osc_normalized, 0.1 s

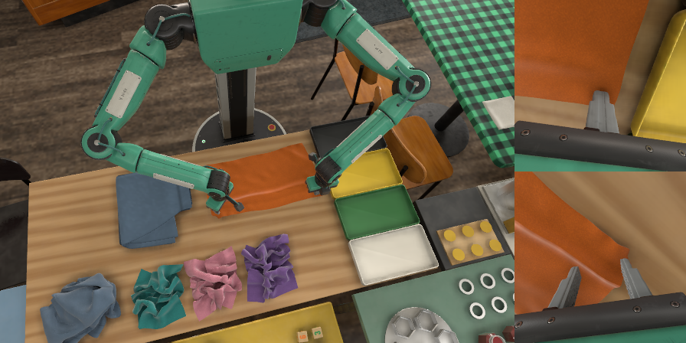R 517 -193 37, 0 0 -100, 73 -68 0, 56. L 545 181 14, 0 -1 -100, 0 100 -1, 0. Base. Camera 953 -209 1293, -39 13 -91, 25 97 3

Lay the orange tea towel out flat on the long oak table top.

[0.000, 0.000, 0.000, 0.000, 0.000, 0.000, -0.02, 0.000, 0.000, 0.000, 0.000, 0.000, 0.000, 1.00, 0.000, 0.000, 0.000]
